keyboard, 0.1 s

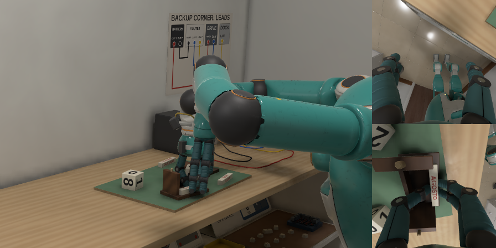R 39 528 1632, 2 100 -1, 71 -2 -70, 10, tips 0 -13 144, 12 14 146, -12 14 146. L 60 403 1321, 0 100 0, 20 0 98, 126, tips 0 75 145, 12 -74 147, -12 -74 147. Camera 564, 1 21 98, 100 -5 0

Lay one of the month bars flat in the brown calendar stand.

R> x10 thumb 0 -4 2 index 0 3 1 middle 0 3 1
